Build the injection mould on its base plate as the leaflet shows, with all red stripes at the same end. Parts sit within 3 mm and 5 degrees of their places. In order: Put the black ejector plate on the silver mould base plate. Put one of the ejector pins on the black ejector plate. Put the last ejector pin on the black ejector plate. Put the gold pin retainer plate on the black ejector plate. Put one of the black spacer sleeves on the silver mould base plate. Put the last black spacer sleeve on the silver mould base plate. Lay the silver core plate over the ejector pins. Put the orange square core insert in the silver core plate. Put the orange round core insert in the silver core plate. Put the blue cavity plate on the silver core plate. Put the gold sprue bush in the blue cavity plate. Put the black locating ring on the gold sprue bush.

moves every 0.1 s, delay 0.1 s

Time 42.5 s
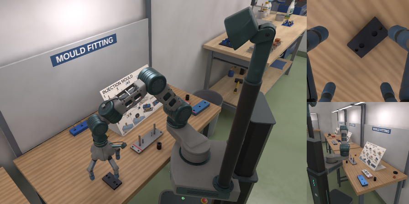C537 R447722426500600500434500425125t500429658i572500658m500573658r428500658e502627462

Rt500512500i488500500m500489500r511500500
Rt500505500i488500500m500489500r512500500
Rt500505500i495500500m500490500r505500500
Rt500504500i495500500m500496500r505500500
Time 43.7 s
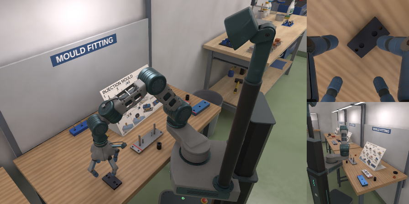C537 R447722426500600500434500425093t500444658i555500657m500556657r444500657e502627462

R501501499500497500500
R503504497500492500500
R506507495500486500500e501504497
R508511493500479500500e501504496
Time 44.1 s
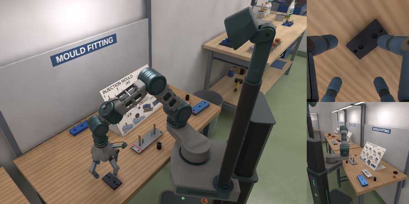C537 R448724425500600500444500417093t500444658i556500657m500556657r444500657e502628461

R509513492500474500500e501504495
R508515491500472500500
R507517493500471500500
R506519494500470500500
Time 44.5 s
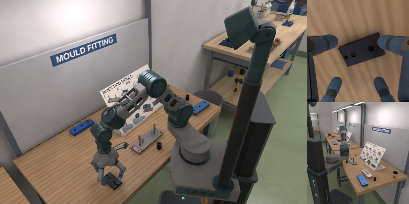C537 R451731421500600500482500402093t500444658i556500657m500556657r444500657e502629458

R504519496500476500500
R502519499500486500500
R501515500500494500500t500503500i496500500m500496500r504500500
R500510501t500509499i486500499m500486499r514500499
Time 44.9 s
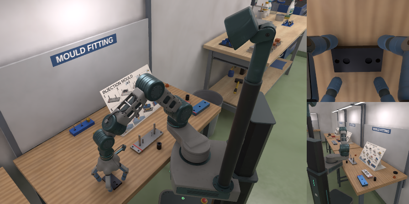C537 R453739420501600500507500400092t500444658i555500657m500556657r444500657e499632456

R500505500t500505500i495500500m500495500r505500500
Rt500505500i495500500m500495500r505500500
Rt500505500i501500500m500496500r504500500
hold
Rt500505500m500501500r499500500
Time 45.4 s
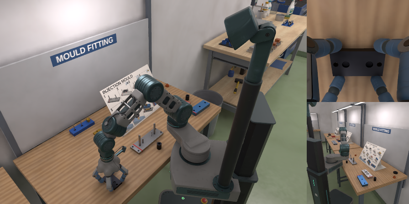C537 R452740420500600500507500400075t500453658i549500657m500547657r453500657e499632456

Rt500508498i486500497m500487497r513500497
Rt500517495i472500493m500473492r527500492
Rt500524492i463500487m500462486r538500486
Ri465500487m500464486
hold
Rr535500486
hold
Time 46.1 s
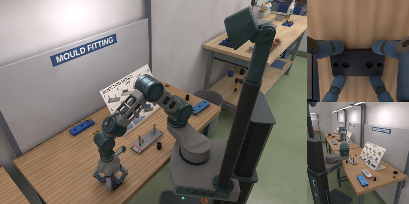C537 R453740420500600500507500400068t500456656i544500656m500544657r456500657e499632456

hold
R500489501500502500500
R501476502500505500500
R504461507500511500500
R509451514500517500500
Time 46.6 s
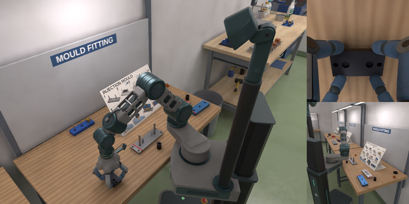C537 R453731422500600500498500400068t500456656i544500656m500544657r456500657e503628459

R515450525500521500500
R521455534501525500500
R525462540501527499500
R527468542500529499500
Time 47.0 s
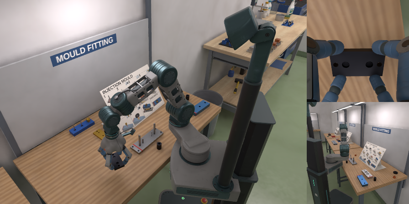C537 R461712435500600500463500407068t500456656i544500656m500544657r456500657e518620471

R528474544500529499500
R529478546500529499500
R529480546500529500500
R529481547500530500500
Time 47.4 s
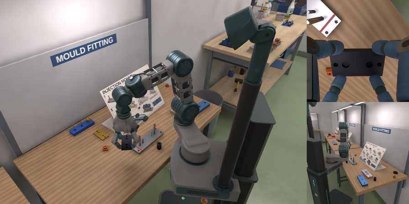C537 R473702454500600500427499432068t500456656i544500656m500544657r456500657e537616483

R530483548500529499500
R531486549501528499500m499465486
R531493550501527499500m499465486r535501486
R530503548500525499500m499465486r535501486
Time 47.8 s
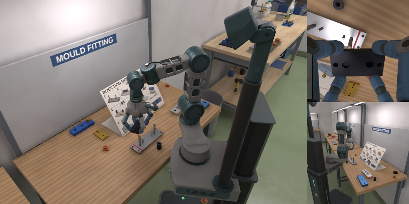C537 R487697476500600500405500468068t500456656i544500656m500544657r456500657e556615488

R524523538500522499500i466501487m498465486r535501486
R516541525501517500500i466501487m498465486r535501486
R507551512501509500500i466501487m498465486r535501486
R502551503i466501487m498465486r535501486
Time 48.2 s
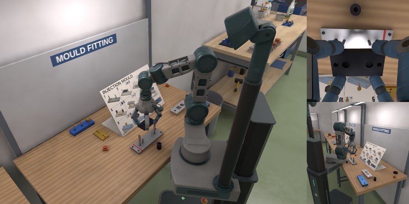C537 R494712488500600500400500493068t500456656i544500656m500544657r456500657e559615488

R500542500i466501487m498465486r535501486e476503498
R500529499500500500500i466501487m498465486r535501486e482504498
R501514499i466501487m498465486r535501486e490503499
Ri466501487m498465486r535501486e498501499
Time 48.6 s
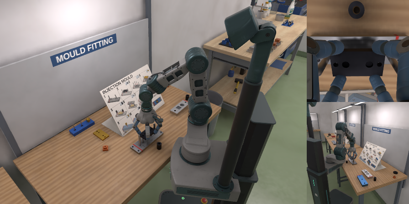C537 R494726488500600500400500494068t500456656i544500656m500544657r456500657e551616487

Ri466501487m498465486r535501486
Ri466501487m498465486r535501486
Ri466501487m498465486r535501486
R500500499i466501487m498465486r535501486
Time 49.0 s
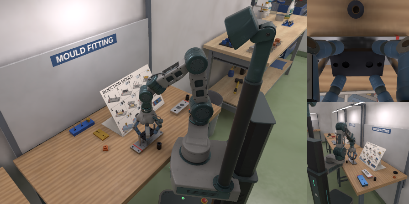C537 R494726488500600500400500493068t500456656i544500656m500544657r456500657e551616487

R500500498500500501500i466501487m498465486r535501486
R500501498i466501487m498465486r535501486
R500501499i466501487m497465486r535501486
R500502500t500521493i466501487m497465486r535501486
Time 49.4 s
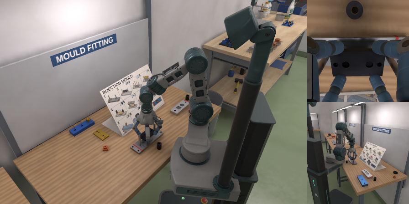C537 R494727487499600500400499494068t500456656i544500656m500544657r456500657e551616487

R500504500i466501487m497465486r535501486
R500505500i466501487m497465486r535501486
R500504500i466501487m497465486r535501486
R501504500i466501487m497465486r535501486
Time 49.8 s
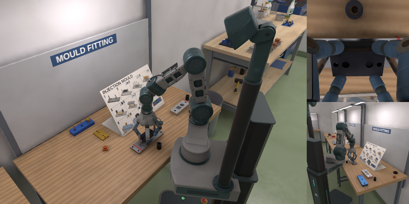C537 R494729487499600500400499494068t500456656i544500656m500544657r456500657e549616487

R501504500i466501487m497465486r535501486
R500505500i466501487m497465486r535501486
R500505499i466501487m497465486r535501486
R500505499i466501487m497465486r535501486
